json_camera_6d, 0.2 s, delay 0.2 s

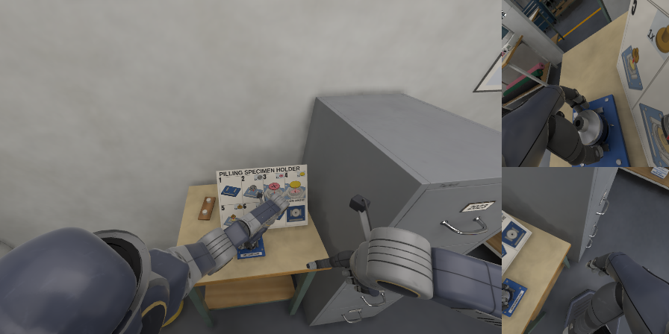R 192 244 447, -49 49 72, 87 28 40, 96, tips 15 -12 123, 21 106 124, 4 106 125, -13 107 122, -28 104 102. L -5 325 802, 0 79 61, 91 -25 32, 65, tips 15 -7 125, 24 -87 126, 6 -87 125, -10 -40 66, -21 -39 59. Base. Camera 790, 0 -78 -62
{"right": {"position": [0.192, 0.244, 0.447], "rotation": [0.005, -0.828, 0.560, 0.873, 0.277, 0.402], "gripper": 0.096, "thumb": [0.015, -0.012, 0.123], "index": [0.021, 0.106, 0.124], "middle": [0.004, 0.106, 0.125], "ring": [-0.013, 0.107, 0.122], "little": [-0.028, 0.104, 0.102]}, "left": {"position": [-0.005, 0.325, 0.802], "rotation": [-0.408, -0.558, 0.722, 0.913, -0.253, 0.320], "gripper": 0.065, "thumb": [0.015, -0.007, 0.125], "index": [0.024, -0.087, 0.126], "middle": [0.006, -0.087, 0.125], "ring": [-0.010, -0.040, 0.066], "little": [-0.021, -0.039, 0.059]}, "base": [0.000, 0.000, 0.000]}

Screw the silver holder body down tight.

{"right": {"position": [0.193, 0.244, 0.448], "rotation": [0.005, -0.828, 0.561, 0.873, 0.277, 0.401], "gripper": 0.096, "thumb": [0.015, -0.012, 0.123], "index": [0.021, 0.106, 0.124], "middle": [0.004, 0.106, 0.125], "ring": [-0.013, 0.107, 0.122], "little": [-0.028, 0.104, 0.102]}, "left": {"position": [-0.006, 0.323, 0.804], "rotation": [-0.408, -0.558, 0.723, 0.913, -0.252, 0.321], "gripper": 0.065, "thumb": [0.015, -0.007, 0.125], "index": [0.024, -0.087, 0.126], "middle": [0.006, -0.087, 0.125], "ring": [-0.010, -0.040, 0.065], "little": [-0.021, -0.039, 0.059]}, "base": [0.000, 0.000, 0.000]}
